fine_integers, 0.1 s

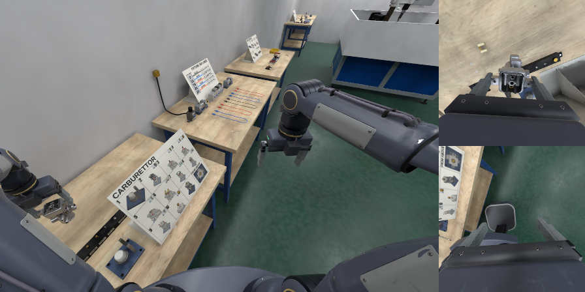R 391 -213 369, 0 0 -100, 0 -100 0, 110. L 365 549 219, 0 0 -100, 50 -87 0, 83. Base. Camera 55 -4 772, 72 -5 -69, -6 -100 0
39096,-21313,36926,31414,-23,-20,11000,36512,54878,21918,-30335,-8148,1,8339,0,0,0

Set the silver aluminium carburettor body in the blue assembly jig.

39105,-21331,36914,31421,-23,-6,11000,37188,54409,22026,-30379,-8015,27,7380,-1,-5,100
